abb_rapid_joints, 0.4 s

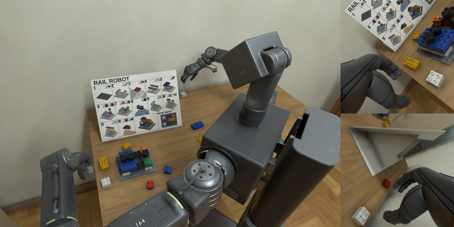R joints 96 81 -101 81 133 -57 -91, 524 -451 138, 37 -2 -93, 34 94 11, 46, tips 12 10 104, 20 69 105, 5 69 105, -9 34 55, -18 33 50. L joints 82 78 -86 107 103 -52 -26, 483 302 113, 0 0 -100, -64 77 0, 41, tips 13 -13 104, 20 -66 105, 6 -67 106, -9 -34 55, -18 -32 50. Torso joints 641. Base. Camera -18 502 789, 43 -63 -64, -80 -59 4
T_ROB_R: MoveAbsJ [95.7,81.1,-101.1,80.7,132.8,-56.7,-91.4], vmax, fine, tool0;
T_ROB_R: g_MoveTo 46.5;
T_ROB_R: Set_thumb [12.5,9.6,104.2];
T_ROB_R: Set_index [20.3,68.6,105.2];
T_ROB_R: Set_middle [5.4,68.8,104.8];
T_ROB_R: Set_ring [-8.6,34.1,55.3];
T_ROB_R: Set_little [-17.7,32.6,50.1];
T_ROB_L: MoveAbsJ [81.9,77.7,-86.2,107.4,102.8,-52.5,-26.3], vmax, fine, tool0;
T_ROB_L: g_MoveTo 41.1;
T_ROB_L: Set_thumb [12.5,-12.7,104.5];
T_ROB_L: Set_index [19.9,-66.3,105.2];
T_ROB_L: Set_middle [5.7,-66.5,105.5];
T_ROB_L: Set_ring [-8.6,-34.0,55.4];
T_ROB_L: Set_little [-17.6,-32.4,50.2];
Set_torso [640.8];
Set_base [0.0,0.0,0.0];

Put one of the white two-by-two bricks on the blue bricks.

T_ROB_R: MoveAbsJ [87.5,73.5,-103.9,72.0,132.7,-46.9,-96.3], vmax, fine, tool0;
T_ROB_R: Set_thumb [12.5,10.2,104.2];
T_ROB_R: Set_index [20.3,68.7,105.2];
T_ROB_R: Set_middle [5.3,68.1,104.8];
T_ROB_R: Set_ring [-8.6,34.2,54.9];
T_ROB_R: Set_little [-18.1,32.7,49.4];
T_ROB_L: MoveAbsJ [81.8,77.9,-86.1,107.5,102.8,-52.5,-26.3], vmax, fine, tool0;
T_ROB_L: g_MoveTo 40.8;
T_ROB_L: Set_thumb [12.4,-12.7,104.4];
T_ROB_L: Set_index [20.1,-66.8,105.2];
T_ROB_L: Set_middle [5.7,-66.7,105.6];
T_ROB_L: Set_ring [-8.7,-34.0,54.6];
T_ROB_L: Set_little [-17.2,-32.5,50.3];
Set_base [0.1,0.0,0.0];
